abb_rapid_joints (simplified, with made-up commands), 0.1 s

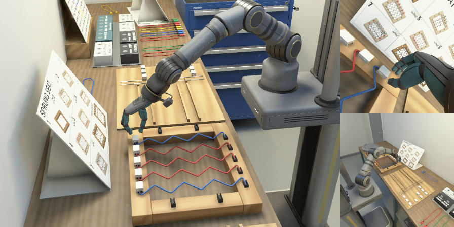R joints -34 47 -9 72 -22 30 47, 612 247 67, 1 1 -100, 100 -2 1, 18, tips 13 25 105, 20 56 106, 6 56 105. Torso joints 575. Base. Camera 621 1302 743, -10 -86 -51, -99 12 -2
MoveAbsJ [-33.5,46.7,-9.1,72.1,-22.4,29.9,46.8], v10, fine, tool0;
g_MoveTo 18.0;
Set_thumb [13.3,25.2,104.7];
Set_index [20.1,55.8,105.5];
Set_middle [6.0,55.8,105.3];
Set_torso [575.1];
Set_base [0.0,0.0,0.0];

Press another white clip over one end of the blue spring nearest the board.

MoveAbsJ [-28.0,39.4,-8.0,82.0,-21.8,25.6,41.5], v400, fine, tool0;
g_MoveTo 30.9;
Set_thumb [13.3,17.5,104.7];
Set_index [20.1,61.9,105.5];
Set_middle [6.0,61.7,105.3];
